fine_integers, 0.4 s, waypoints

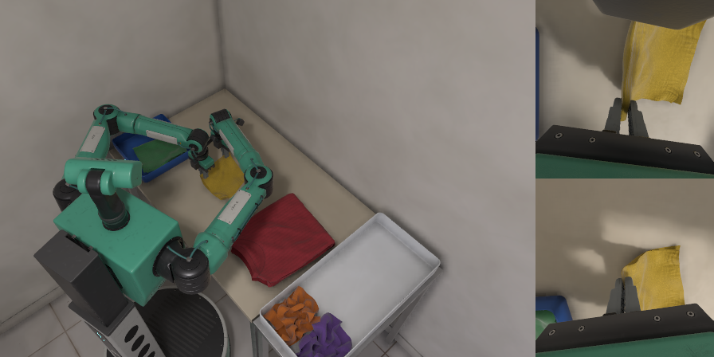R 672 81 86, -1 -2 -100, -19 -98 2, 3. L 538 98 77, -1 -1 -100, -19 -98 1, 12. Base. Camera -299 -758 1543, 52 33 -79, 54 -84 0
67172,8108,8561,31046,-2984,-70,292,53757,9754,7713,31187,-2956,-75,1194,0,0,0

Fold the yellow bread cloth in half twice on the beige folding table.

67247,8049,9295,31212,-2969,-26,1,53810,9666,8436,31343,-2965,-99,719,2,6,-3
